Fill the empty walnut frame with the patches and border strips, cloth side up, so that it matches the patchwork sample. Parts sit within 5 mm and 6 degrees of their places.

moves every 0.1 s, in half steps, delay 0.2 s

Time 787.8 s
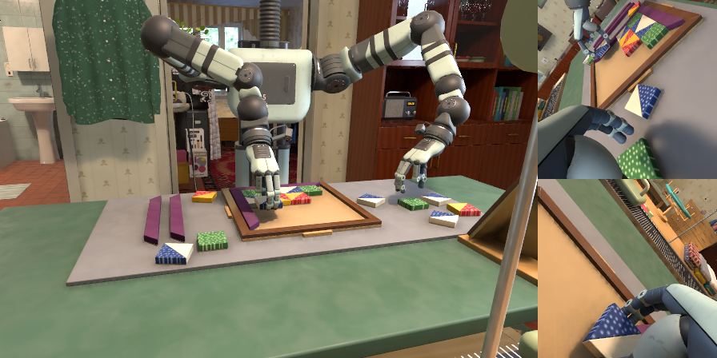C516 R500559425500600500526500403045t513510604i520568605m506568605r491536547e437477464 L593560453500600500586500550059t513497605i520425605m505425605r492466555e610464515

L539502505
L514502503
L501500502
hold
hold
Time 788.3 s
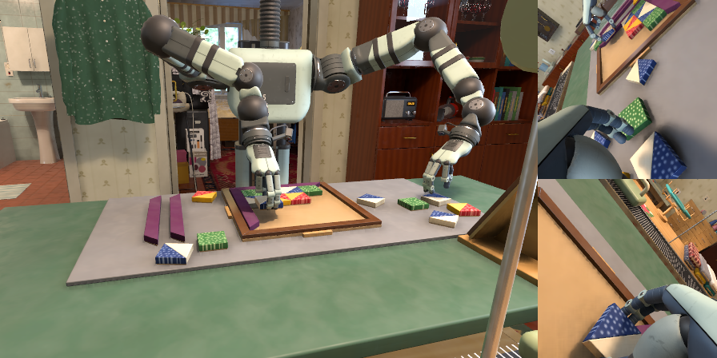C516 R500559425500600500526500403045t513510604i520568605m506568605r491536547e437477464 L604560454500600500585500553059t513497605i520425605m505425605r492466555e612467518

R498502501500498500500
L497502502
R492510503499498498500 L496512501
R491518504 L494522502499500498500
R492526503499498498500 L497530502
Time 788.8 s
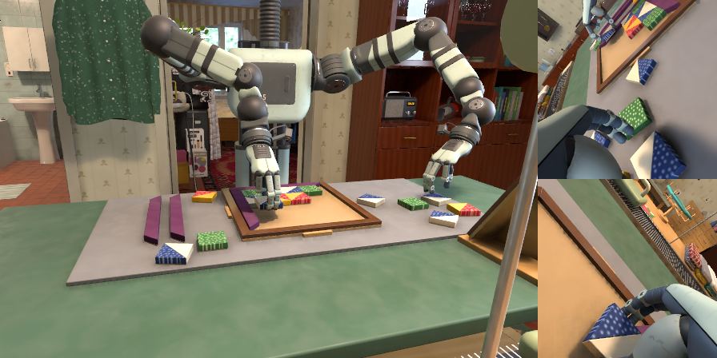C516 R500560425500600500527500404045t513510604i520568605m506568605r491536547e437477464 L604561454500600500585500553059t513497605i520425605m505425605r492466555e612467517

R497528502 L497532502
R497522502 L498526501
R498514501 L498514501
L498506504
hold
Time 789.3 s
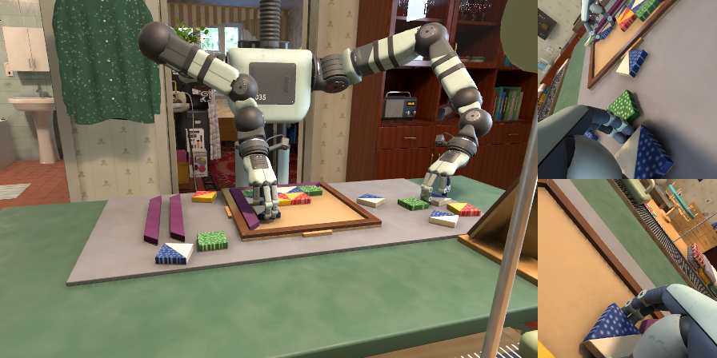C516 R499566425501600500528499404045t513510604i520568605m506568605r491536547e436480464 L603567454500600500585500553059t513497605i520425605m505425605r492466555e613471515

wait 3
Rt501513499i500493500m499493499 Lt500501500i500501500m500502501
Rt500504500i500498500m500498500 Lt500497500i500505500m500505501
Rt500499500i500501500m500501500 Lt500494499i500508500m500508500
Lt500491500i500510500m500505500
Ri500501500m500501500 Lt500491500i500505500m500505500
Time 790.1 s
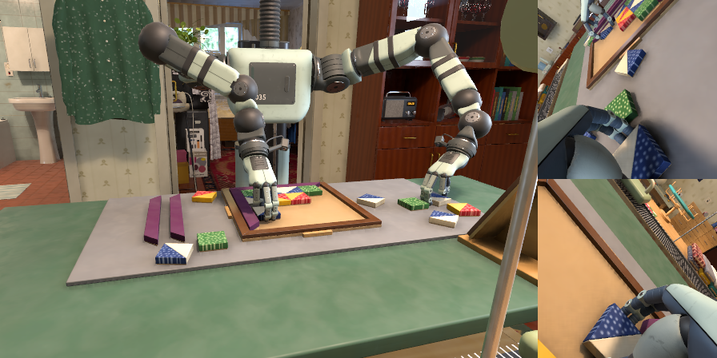C516 R499566425501600500528499404047t513509605i520569606m505569605r491536547e436480464 L603567454500600500585500553052t513494605i520429605m505429606r492466555e613471515

Rt500499500i500501500m500501500 Lt500499500i500500499m500501500
Rt500497500i500503500m500503500 Lt500493500i500503500m500504499r500500499
Rt500494500i500506500m500506500r500499502 Lt501487498i499507499m500507498r500500497
Rt500495500i500505500m500505500r500499504 Lt501482498i499509500m500508498
Rt500497500r500499504 Li499508499m500508498
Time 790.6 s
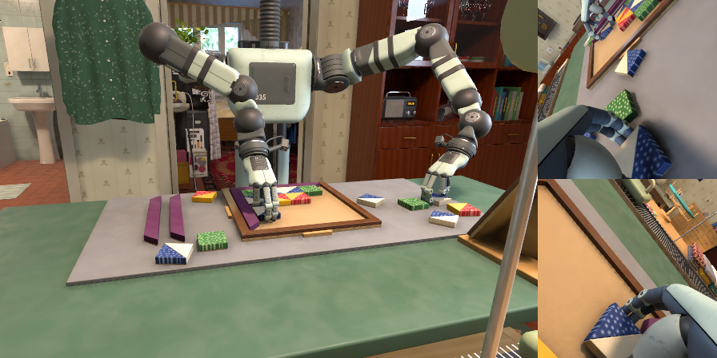C516 R499566425501600500528499404054t513506605i520572606m505572605r491536548e436480464 L603567454500600500585500553046t513491605i520433605m505432605r492466554e613471515

R498500501501500502500r500499505 L498496501t501482497i499510499m500510498r500500498
R502494499515500504500r500499504 L498480501r500500498
R503488498529500507500r500499504 L496464501500498500500r500500498
R504488502530500509500 L486466500500494500500
R501492512523500506500t500501500 L476478500502488499500r500500498e499482513
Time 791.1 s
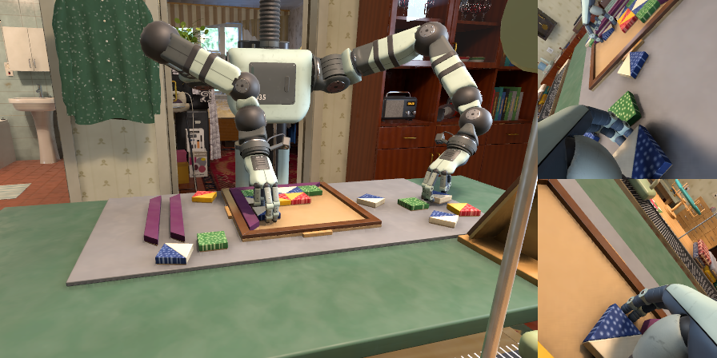C516 R499565425498599510527510404060t512503604i520575606m505576605r491534554e439479463 L603563454500600499584500554045t513491604i520433605m505433605r492466551e612469516

R492496524 L457488498502478499500e499484513
R484498533 L439492496500470500500e494480509
R483500531500500500500 L429494495498466501500r500499498
R484502523 L428496494500464500500
R492502513 L431500494500464500500
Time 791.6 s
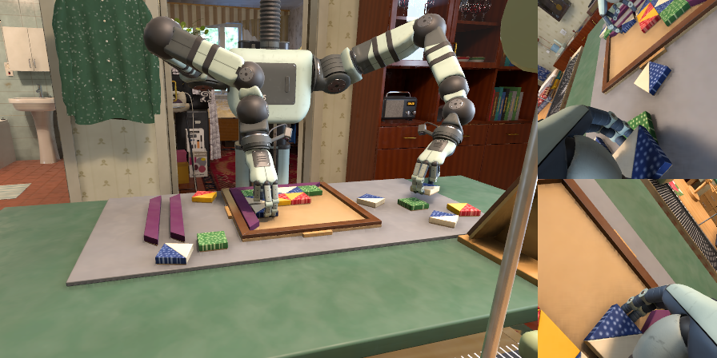C516 R498563431495598520527521406059t512504604i520575606m505576605r491534556e438477464 L591560452500600500571500570045t513491604i520433605m505433605r492466549e611463519

Ri500499500m500499500 L432500493500466500500
R499500496 L431500494500466500500r500499499
R503494491i500497500m500497500 L429500495500466500500
R502484492493500497500 L429500495498464501500
R496474498485500496500i500499500m500499500 L431502494497464499500
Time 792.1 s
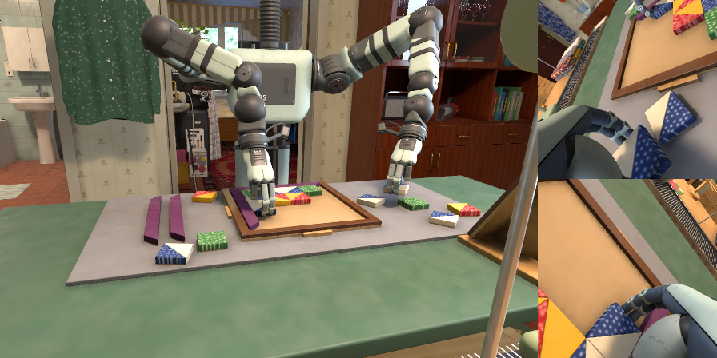C516 R497563431494598521527521406059t512504604i520575605m505575605r491534556e438477464 L573560450500600501545500589045t513491604i520433605m505433605r492465547e606459514

R482482512483504497500i500501500 L431502494499466498500
R466494525486510497500i500501500m500501500 L428500494500466500500e434486446
R442502542487516499500 L429500492500464500500e424486445
R421502554487522499500e447496514 L431500494500464500500
R411502561486526497500e446496517 L429500495500464500500
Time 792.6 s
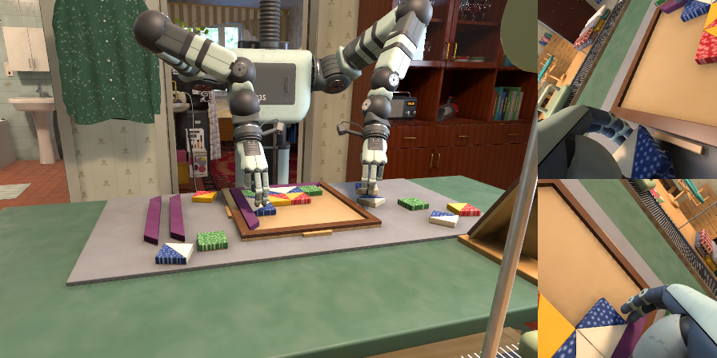C516 R491559434498600508521509403059t512504604i520575605m505575605r491534556e431473466 L555560448500600500514500599045t513491604i520433605m505433605r492464547e590456501

R410502564486528497500e455494516 L429500495500464500500
R410502564493528500500e471478517 L431502494498464501500
R417502559498526501500e482466520 L436502495498464501500
R435504547500520500500e492466517 L452502497500472500500
R458502531500514500500e501470512 L467502498501482502500
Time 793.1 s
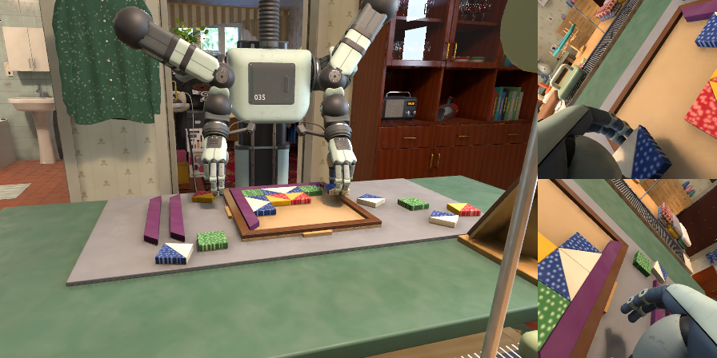C516 R467559450500600500497500400059t512504604i520575605m505575605r491534556e420469471 L537560446500600500482501598045t513491604i520433605m505433605r492464547e563454490

R481500515e505480507
R497502507 L498502501500498500500
R502502503
hold
hold
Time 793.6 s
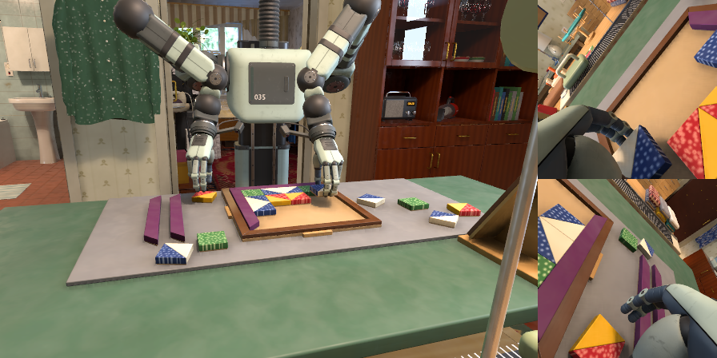C516 R461559454500600500491500400059t512504604i520575605m505575605r491534556e420465473 L533560445500600500474500597045t513491604i520433605m505433605r492464547e556455489

hold
hold
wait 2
R499512503501498502500 L501510504500498500500
R495524503 L499520506500496500500
R497534502 L499528506500496500500
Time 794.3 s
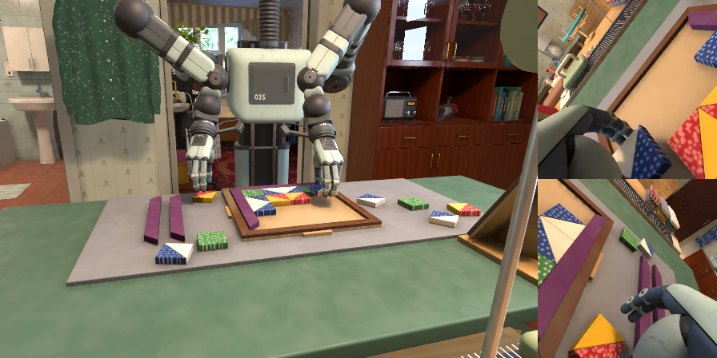C516 R461560454500600500491500400059t512504604i520575605m505575605r491534556e420466472 L533560446500600500474500596045t513491604i520433605m505433605r492464547e556455488

R498534501 L499528503
R501526502 L501522502
R502516503 L501514502
L502508503
hold
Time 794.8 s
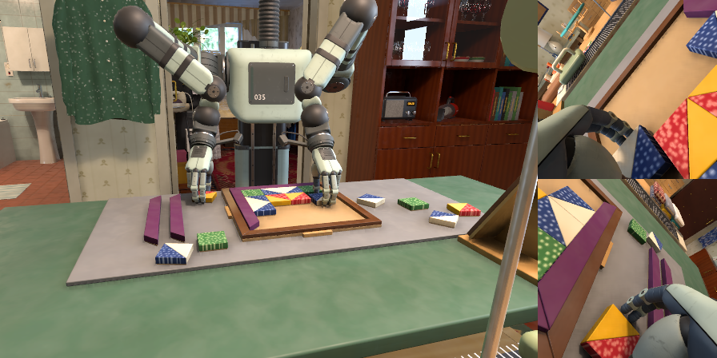C516 R460567454500600501492501400059t512504604i520575605m505575605r491534556e421471470 L533566446500600500472500596045t513491604i520433605m505433605r492464547e554459486

hold
Rt500502500i500498500m500498500 Lt500486499i500507499m500507499
Rt500505500i500495500m500495500 Lt500495500i500502500m500502500
Rt500508500i500492500m500491500 Lt500501500i500499500m500499500
Rt500506500i500497500m500496500
Rt500505500i500498500m500498500r500500499 Li500499500m500499500
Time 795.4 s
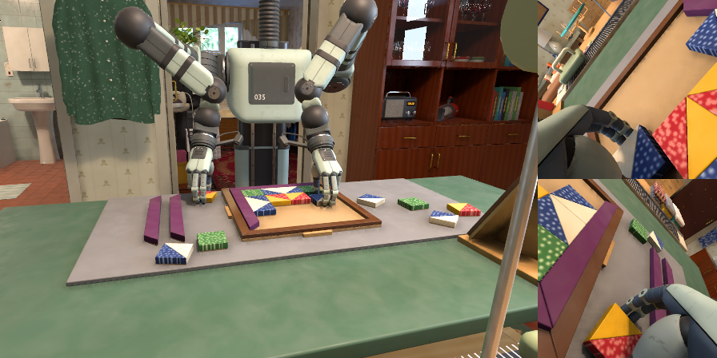C516 R460567454500600501492501400050t513508605i520571605m505571605r491534556e421471470 L533566446500600500472500596047t513492605i520433605m505433605r492464547e554460486

Rt501511499i499495500m500496499r500500498 Lt500501500i500499500m500499500
Rt501517497i499492499m500492498r500500497 Lt500503500i500497500m500497500
Rt501516498i499492499 Lt500506500i500492500m500492500r500501503
Rt501517497i499490499m500490498r500500498 Lt500504500i500491500m500491500r500501504
Rr500500498 Lt500502500i500491500m500492500r500500506
R501498502r500500498 L501502502503500501500t500499500m500494500r500501505
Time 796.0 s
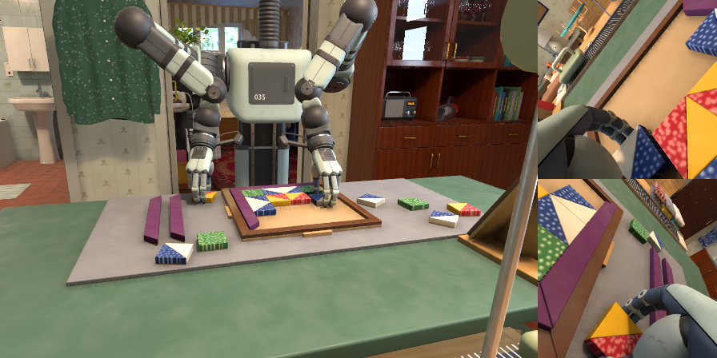C516 R461567454500600500492500400045t513511604i520569605m506569605r491534553e421471470 L533566446500600500472500596059t513497604i520426606m505426605r492465549e554460486

R501480502r500500498 L503494498515500504500i500501500r500501504
R501464502 L505486497530500509500i500503500r500501503
R502466496r500501498 L505486504530500509500m500501501
R504478492 L501490512522500507500m500503500
R503488493 L491496523512500504500i500501500m500504500
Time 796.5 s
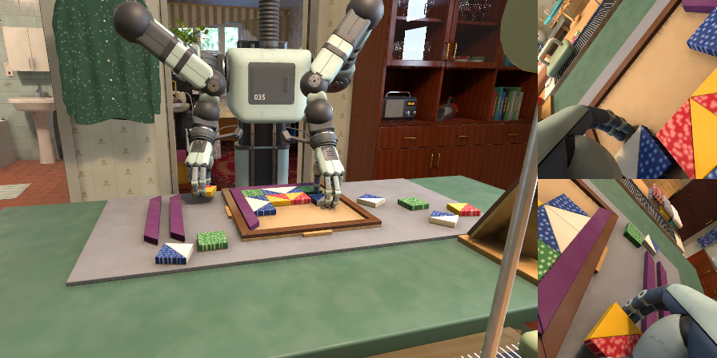C516 R461561453500600500492500400045t513511604i520568605m506568605r491534550e420467472 L533564446496599516472484595061t513496604i520424605m505421605r492466555e560457487

R501492497t500518497r500501498 L485500532
L485502532
R501500502 L487502523
L492502513
R503500501 L496502505
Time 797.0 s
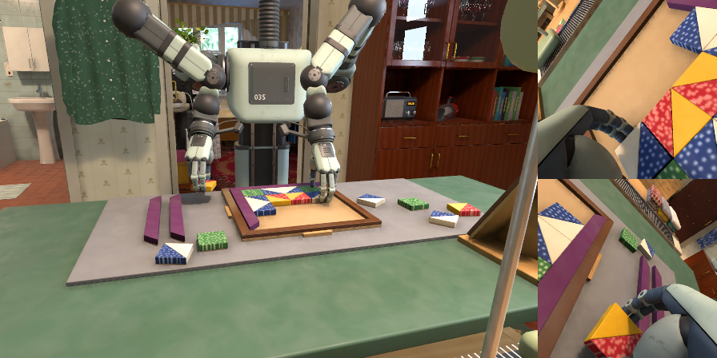C516 R461559452500600500492500400045t512511604i520568605m506568605r491535547e419465473 L530563453495598521472478594060t513496604i520424605m505424605r492466555e559456488

R508500502499498498500 L501500497
R519500499499496498500e507506495 L504494492i500503500m500503500
R535502488500492500500 L503484493494500499500
R550502473500490500500 L505474497486500497500i500501500
R556500469498490501500 L518482498483502497500
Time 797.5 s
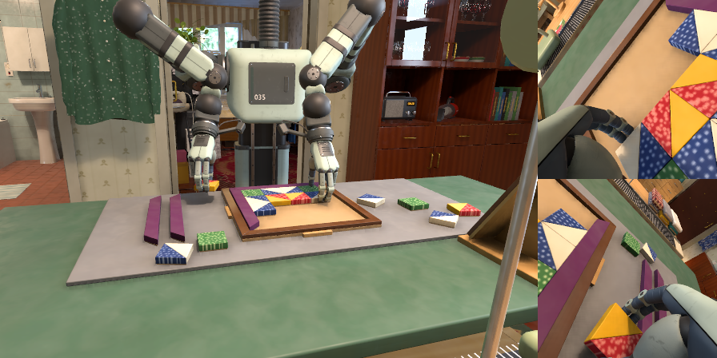C516 R465559451500600500495500400045t512511604i520568605m506568605r491535547e421466472 L530562451495598520472479594058t513496604i520425605m505425605r492466555e559455489

R559500472500490500500 L539494497485504496500i500499500m500499500
R558500475500488500500 L572502492485506496500
R556500476500488500500 L601502485486506497500
R555500474500490500500 L614502483486508497500
R556500476499490498500e529512490 L615502484486508497500e609512535
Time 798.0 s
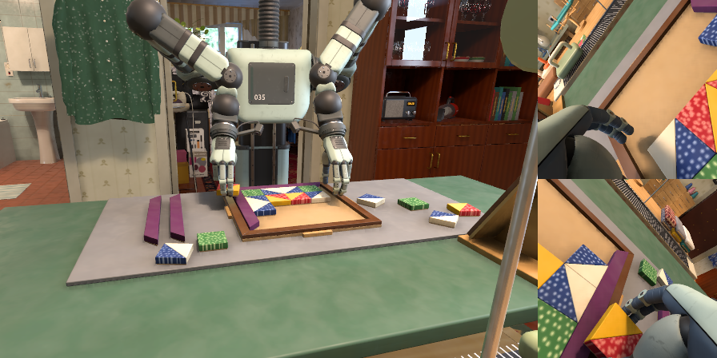C516 R479559443500600500505500400045t512511604i520568605m506568605r491535547e431467469 L544559448499600506476494597059t513496604i520425605m505425605r492466555e568452492

R555500477499490498500 L615502484492508498500
R552502477500490500500 L614502483497508499500
R554502476498488501500 L615502480499508498500
R555500477497488499500 L613502481499508498500
R553500478499490498500 L613502481500508500500
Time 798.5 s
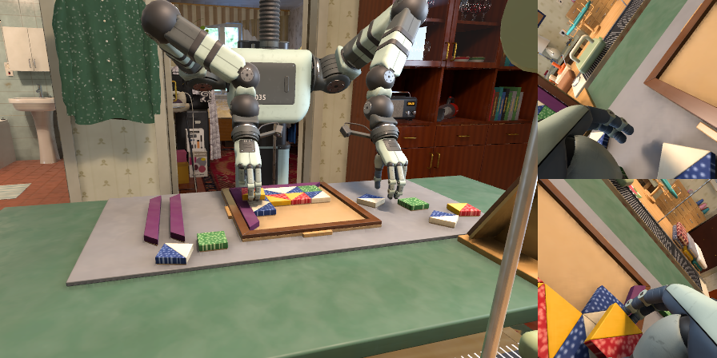C516 R494559436499600500514500401045t512511604i520568605m506568605r491535547e440469466 L575560443500600500483500598059t513496604i520425605m505425605r492466555e594456504

R552500477500490500500 L613500481500508500500
R552502477500490500500 L613500481500508500500
R550502478499490498500 L607500483500508500500
R538502484499492498500 L583502487500506500500
R523502491500494500500t502518497i500491499m499491498r500501500 L555502492
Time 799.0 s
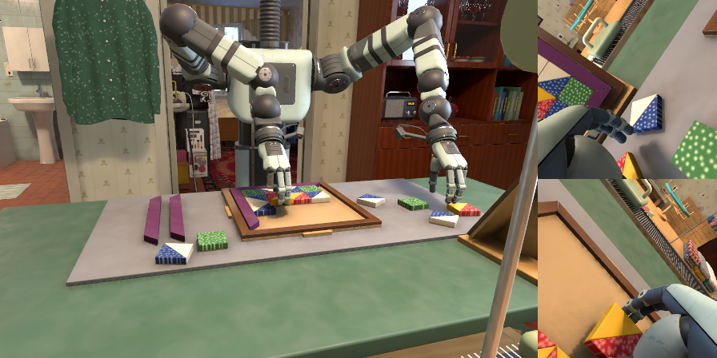C516 R509559429500600500523500403045t512511604i520568605m506568605r491535547e450471465 L605560438500600501490499600059t513496604i520425605m505425605r492466555e607462513

R509500496 L523500499499502498500
hold
L498498501
hold
hold
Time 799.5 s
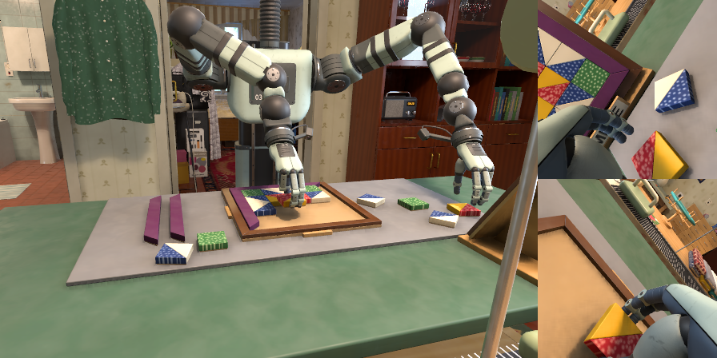C516 R512559428500600500526500403045t513511604i520568605m505568605r491536547e452472465 L612560437500600500492500600059t513496604i520425605m505425605r492466555e609464514

hold
R496502501e493508497 L496500501
hold
R496502501 L496500501
L496500501
hold
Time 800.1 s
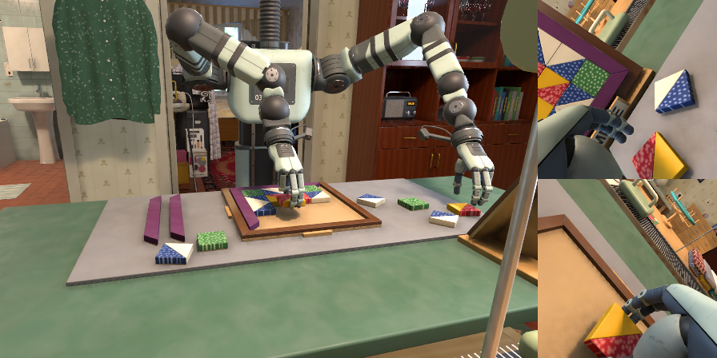C516 R512560428500600500526500403045t513511604i520568605m505568605r491536547e451473465 L612560437500600500492500600059t513496604i520425605m505425605r492466555e609464514

hold
R495508503 L498512504
R493518505500498500500 L496524505498498501500
R493526505 L496530505e507524493
R497528502 L497532502
R498522501 L498524501500500500500
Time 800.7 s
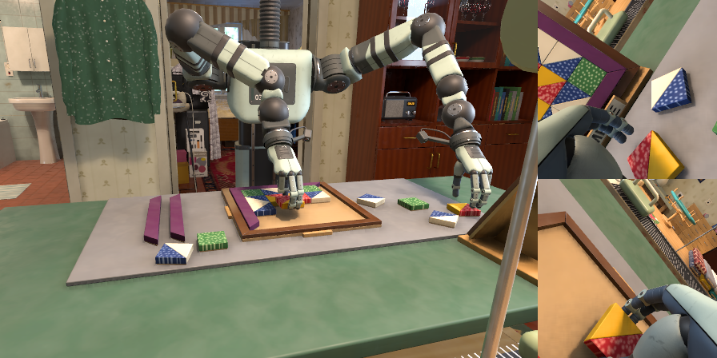C516 R511562428499600500527500404045t513511604i520568605m505568605r491536547e451474464 L611563437500600500491500600059t513496604i520425605m505425605r492466555e609467513

R498514501 L498514501
R498508504 L497506502
hold
hold
hold
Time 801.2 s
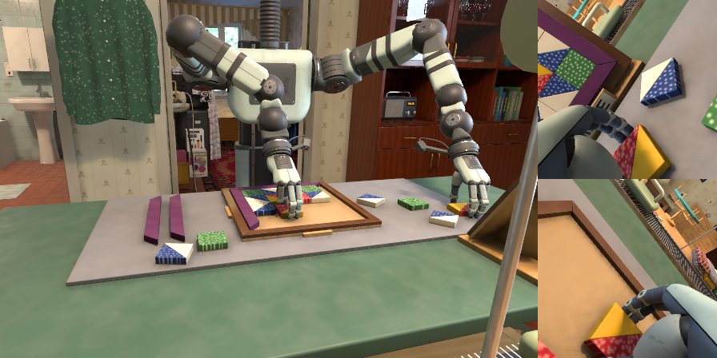C516 R511566428500600500527500404045t513511604i520568605m505568605r491536547e452476464 L611567437500600500491500600059t513496604i520425605m505425605r492466555e610469512

Rt501513498i500493499m500493499 Lt500498500i500502500m500502500
Rt500505500i500498500m500498500 Lt500495500i500506500m500505500
Rt500499500i500501500m500501500 Lt500491500i500509500m500509500
Lt499495500i500505500
Ri500501500m500501500 Lt499496500i500505500
Rt500499500i500501500m500501500 Lt500496500i500502500m500501500
Rt500497500i500503500m500503500 Lt501489499i500504500m500503499r500500498
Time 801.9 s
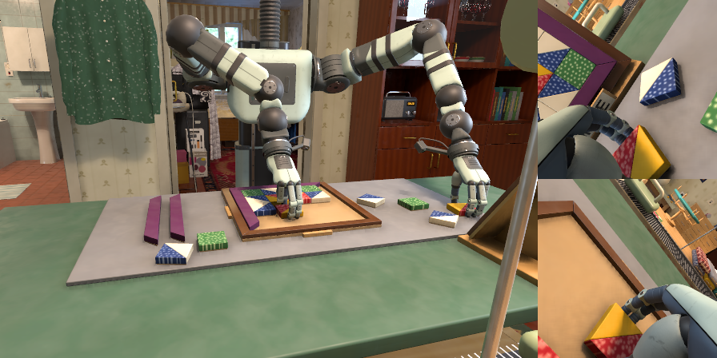C516 R511566428500600500527500404048t512509604i520570605m505570605r491536547e452476464 L611567437500600500491500600047t513491605i520431605m505431605r492466555e610469512

Rt500493500i500506500m500507500r500499502 Lt501482498i499507500m500507499
Rt500495500i500504500r500499504 Lt501482497i499508499r500500497
Rm500505500r500499504 Lt501482497i499510498m500509498
R498500501503500501500m500503500r500499505 L498498501m500510498r500500498
R501494497517500503500r500499504 L498480501i499510499r500500498
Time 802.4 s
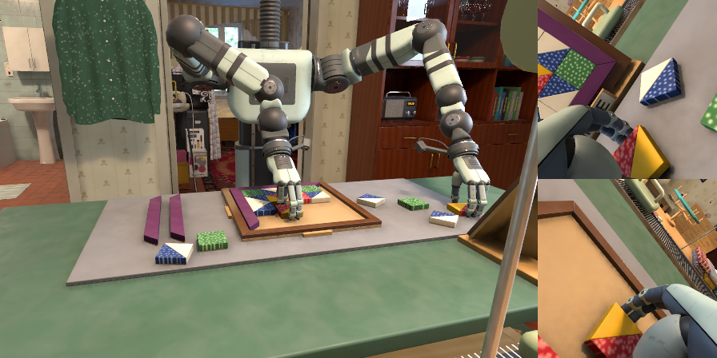C516 R511566428500600500527500404059t512503604i520575605m505576605r491535550e452476464 L611567437500600500491500600045t513489604i520432606m505431605r492466553e610469512

R502486496529500507500r500499504 L497464502r500500498
R501486502529498507500m500499500 L487464502500506500500
R500492510523498506500m500497500 L472476502502512499500m499509498r500500498
R491496523 L452486501502522499500
R484500533 L432492500500530500500
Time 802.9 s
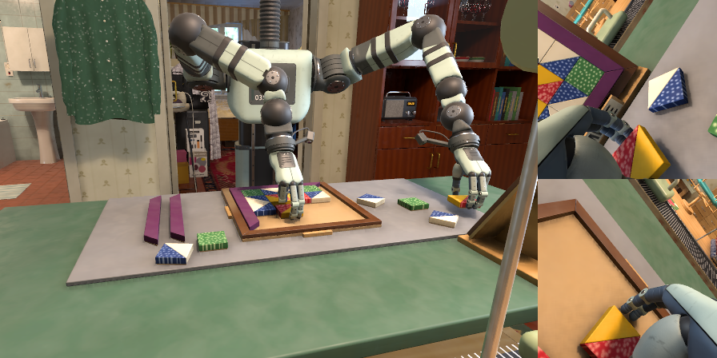C516 R512563429495598518527519406061t512503604i520575605m505578605r492534555e454475464 L610561437500600500494500600045t513490604i520432605m506432605r492466550e609465514

R483500531 L423496501500536500500r500499498
R486500522 L423498501500536500500
R492502513 L425500503500536500500
L426502502500534500500
R498500497 L425500500498534501500r500499500
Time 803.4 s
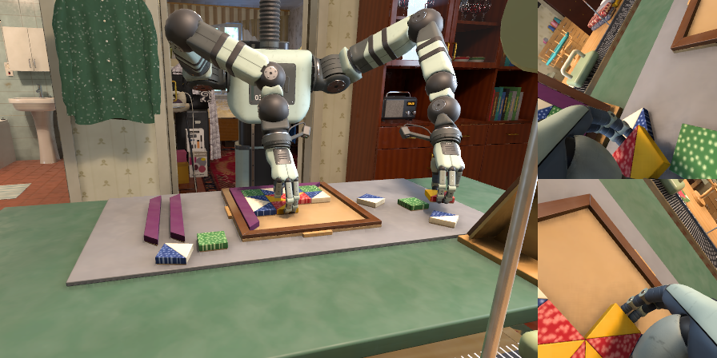C516 R509563435494598521527522406061t512503604i520576605m505576605r492534556e451473465 L592560437500600500522500597045t513490604i519432605m505432605r492465547e605462510

R502496492i499498500 L423500501498536501500e483502478
R502484492493500497500 L425500503500536500500e481502476
R497474495488500496500 L426500502500534500500
R486480490485502496500 L425500500500534500500
R474494476485502496500 L423502501500534500500
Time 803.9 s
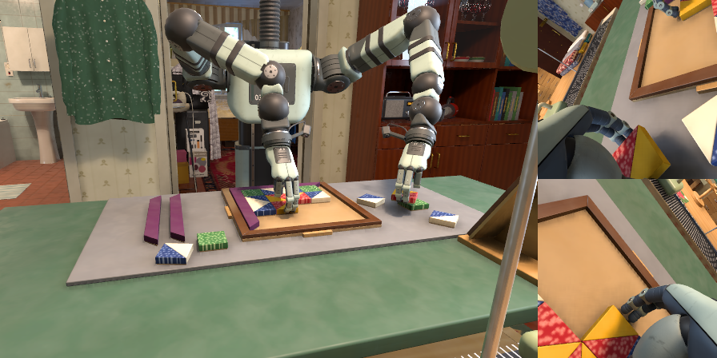C516 R509561433495598518527519406059t512503604i520575605m505575605r492534556e450471465 L573560437500600500552500585045t513490604i519432605m505432605r492464547e600462504

R456502453485500496500e457510498 L423500501500536500500
R439502432485500496500e443514498 L426500502500536500500
R430502426485500496500e441518499 L425500500500534500500
R429502425486500497500 L425500500500534500500
R432502425492500498500 L426502502498534501500
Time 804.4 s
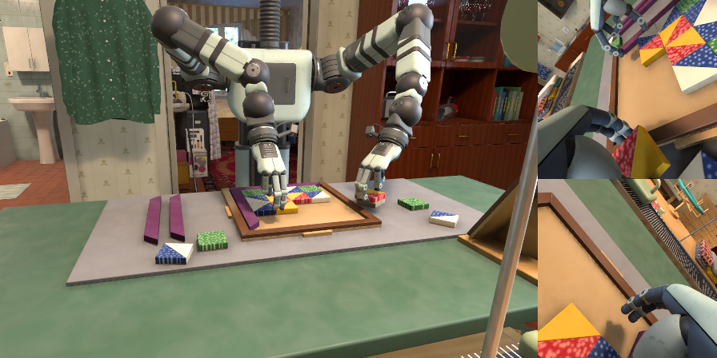C516 R499559421499600505527505404059t512503604i520575605m505575605r492534556e438473465 L553560436500600500577500564045t513490604i519432605m505432605r492464547e591462497

R434502424 L427500504498534501500
R434502424 L427502504500534500500
R436502427 L429502502500534500500
R448502446 L443502502500526500500
R466500465 L465502502500516500500
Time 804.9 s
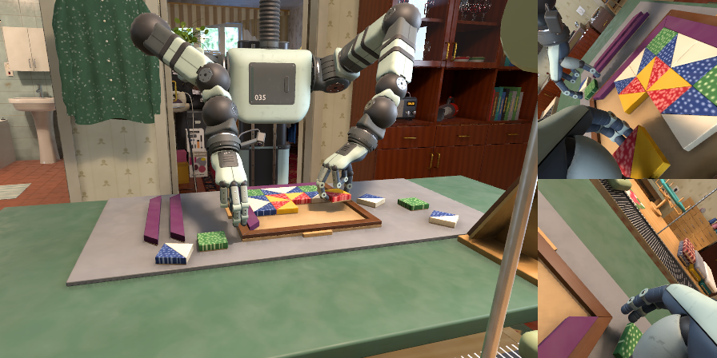C516 R482559400500600501527501404059t512503604i520575605m505575605r492534556e430477465 L534560436500600500593500537045t513490604i519432605m505432605r492464547e579464489

R485500486 L484500501498508501500
hold
R501500502
hold
hold
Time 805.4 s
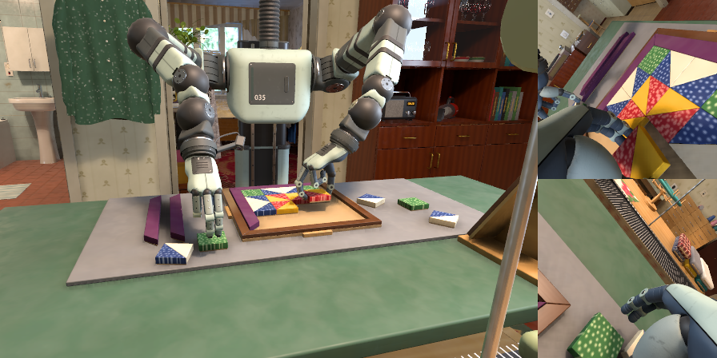C516 R476559394500600501527501404059t512503604i520575605m505575605r492534556e430478465 L527560436500600499596500526045t513490604i519432605m505432605r492464547e576465487

hold
R502502503 L502502503
hold
R502500503
L501500502
hold
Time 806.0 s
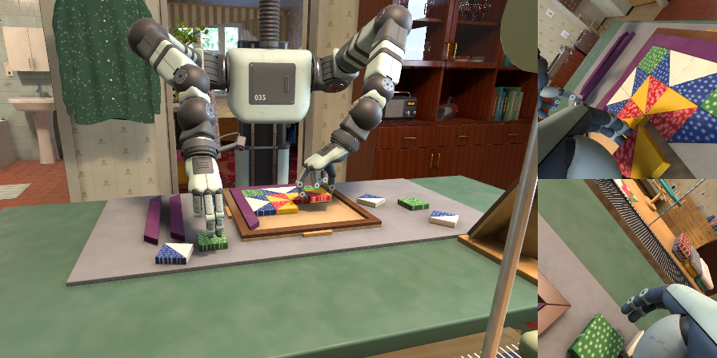C516 R476559393500600501527500404059t512503604i520575605m505575605r492534556e430478465 L527560436500600499596500526045t513490604i519432605m505432605r492464547e576465487

hold
R498512504498500501500 L501508504
R496526505 L501518509503500501500
R497534502 L500526507
R498532501 L499526503
R499526503 L501522502
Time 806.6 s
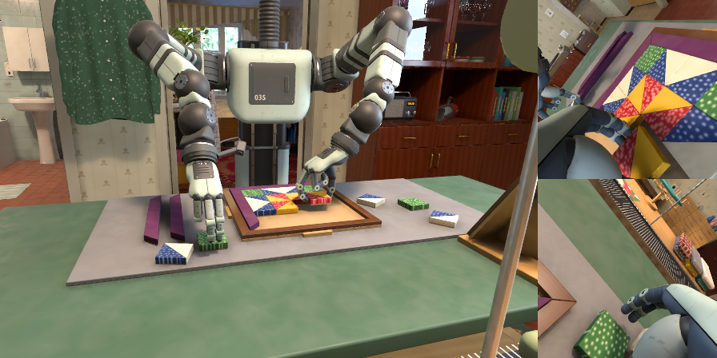C516 R476563394500600500527500404059t512503604i520575605m505575605r492534556e430480465 L528563437500600501596500526045t513490604i519432605m505432605r492464547e576467487

R499516503 L501516502
hold
hold
hold
Rt500505500i500495500m500496500 Lt500491499i500505499m500504499
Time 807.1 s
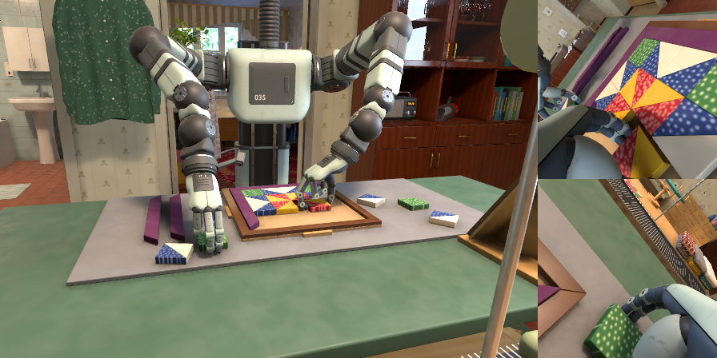C516 R476567394500600500527500404059t512503604i520575605m505575605r492534556e431482464 L528566437500600501596500526045t513490604i519432605m505432605r492464547e576469486

Rt500508500i500492500m500493500 Lt501500500i500501500m500501500
Rt500511500i500494500m500490500 Lt500501500i500499500m500499500
Rt500505500i500495500m500495500
Rt500501500i500499500m500501500 Lt499500500i500499500m500499500
Rt500507500i500496500m500498500r500500499 Lt500501500i500498500m500498500
Rt501515499i500494500m500494499r500500497 Lt500505500i500494500m500495500
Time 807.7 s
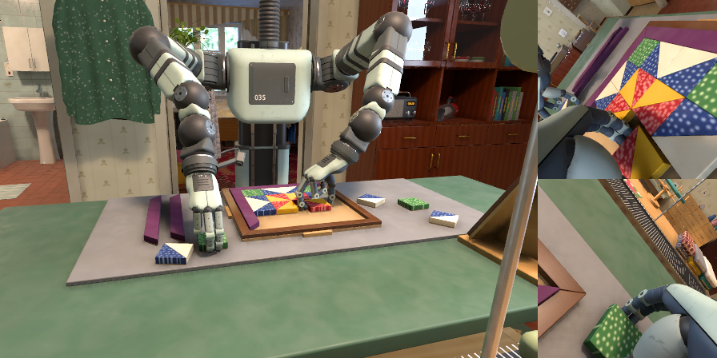C516 R476567394500600500527500404048t512508604i520568605m505569605r492534556e431482464 L528566437500600501596500526049t513492604i519431605m505431605r492464547e576469486

Rt501519497i500491499m500491498 Lt500506500m500494500r500501504
Lt500504500m500496500r500502505
Ri499490499m500490498r500500498 Lt500501500r500502505
R499490503r500500498 L503496501495500511500r500501504
R499470503m499491498r500500498 L507490500491500530500r500500503
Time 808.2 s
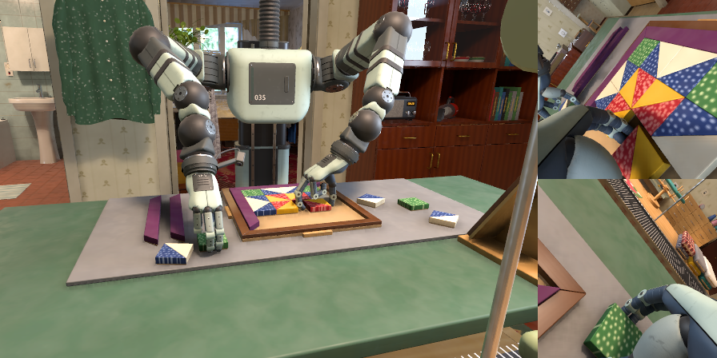C516 R476567394500600500527500404045t512511604i520568605m506568605r492534552e431482464 L528566437500600501596500526059t513497604i519425605m505425605r492466552e576469486

R503462505500496500500 L507486500490500538500
R510470508500490500500t502518497r500500498 L505488497491500533500
R513484513500482500500 L488494496493500522500r500500501
R518490516500470500500e491496504 L464500498
R523496523500462500500r500501498e489502502 L457500500
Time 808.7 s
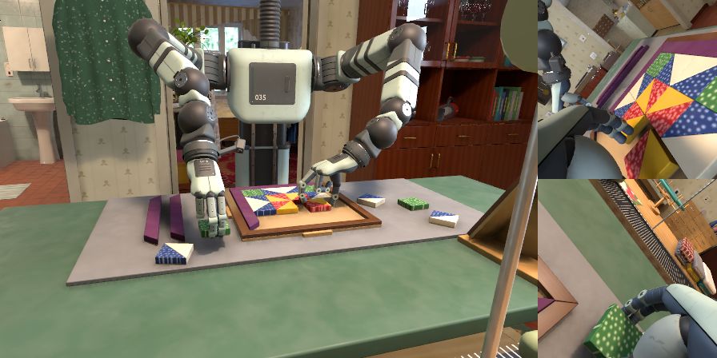C516 R478560395500600500534500406045t513510604i520568605m505568605r492534549e429478465 L527563436475596494593526525059t513497604i519425605m505425605r492466555e587477488

R526498524500460500500 L465500502
R529500524500462500500 L479500502
R529500524500462500500 L491502504
R529500524500460500500r500501499 L501500504
R526500524499460498500 L509498503t501497500
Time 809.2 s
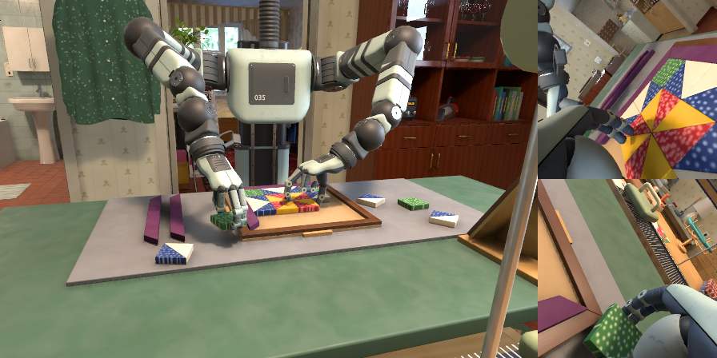C516 R484560401499600500564500423045t513510604i520568605m505568605r492535548e428477466 L520563436474596493593527525061t512499604i519425605m505425605r492466555e583477486

R526500524499460498500 L514490503502500496500
R527500525500460500500 L508478504504500488500e495470506
R529500524500462500500 L506478508504506481500e486464505
R526500524500462500500 L516488509501514480500e481470501
R526502524500462500500 L536498514499526481500
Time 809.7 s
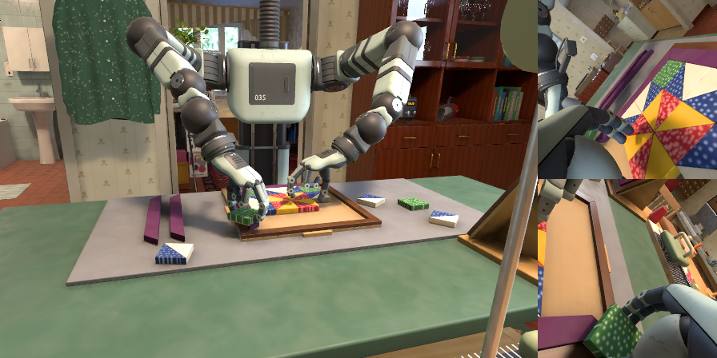C516 R492559406500600500587500451045t513510604i520568605m505568605r492536547e430477465 L522560436481598496595519524058t513496604i519425605m505425605r492466555e583472488

R529502524500462500500 L561502522499542481500t500501500
R529502524500460500500 L577504527500554483500
R529500524500460500500 L580502528500558483500
R527502525500462500500 L580502528500558486500
R527502525500462500500t500518498 L581502530502558492500
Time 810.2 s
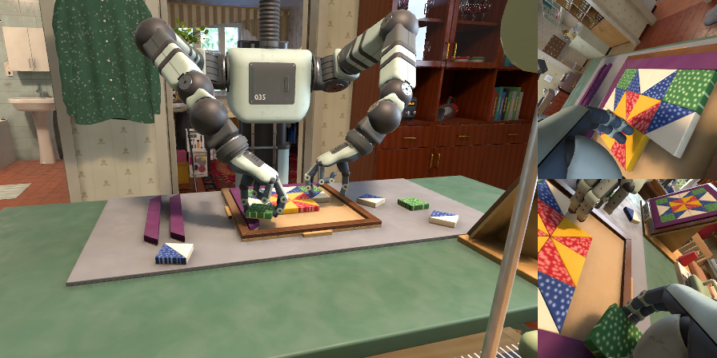C516 R499559412500600500599500485045t513510604i520568605m505568605r492536547e436478464 L538559442496600499599503486059t513497604i519425605m505425605r492466555e580467488

R527500525500462500500 L581502530501556497500
R529500524500460500500 L582504531500556500500
R525502522500466500500 L571504526500550500500
R516502516500476500500 L550504519502536499500
R507500510500486500500 L528502512501520497500
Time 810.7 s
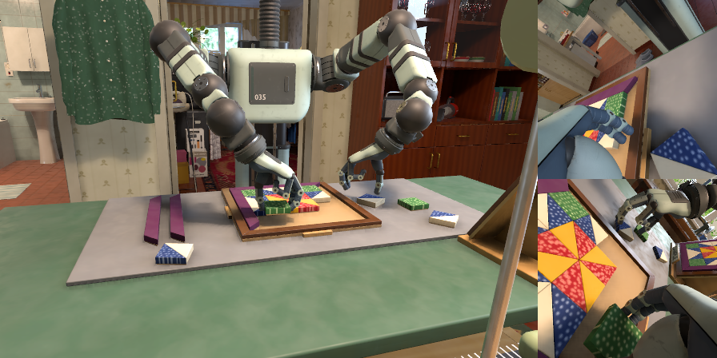C516 R506560418500600500598500520045t512510605i520568605m505568605r492536547e445480463 L559560449499600499580500440059t513497604i519425605m505425605r492466555e579468487

R502500506 L511500505499508498500
L499500503500502500500
L499502503
L499502503
hold
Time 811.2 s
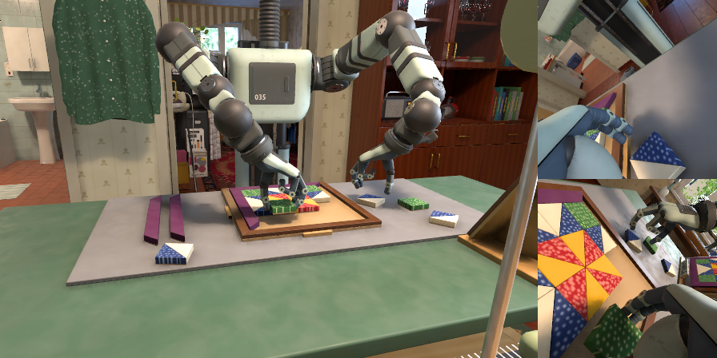C516 R507560419500600500597500526045t512510605i520568605m505568605r492536547e446480463 L563560450500600500574500432059t513497604i519425605m505425605r492466555e578469487

hold
R498500501 L497500502
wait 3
R496510505 L498512504
R493520505 L495524503500502500500
R495528503 L497532502
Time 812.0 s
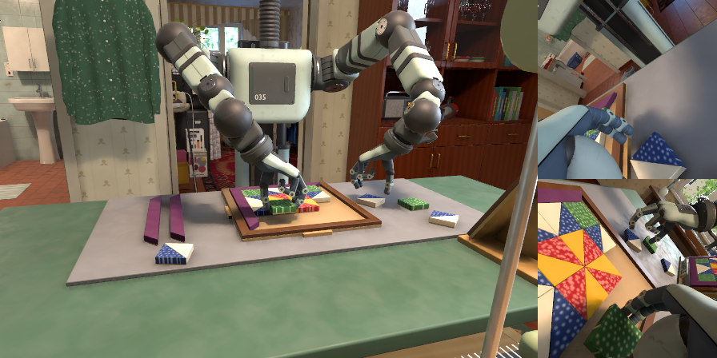C516 R507560419500600500597500526045t512510605i520568605m505568605r492536547e446480463 L563560450500600500574500433059t513497604i519425605m505425605r492466555e578469486

R497528502 L498532501
R499522503 L499524503
R499514503 L501516504
hold
hold
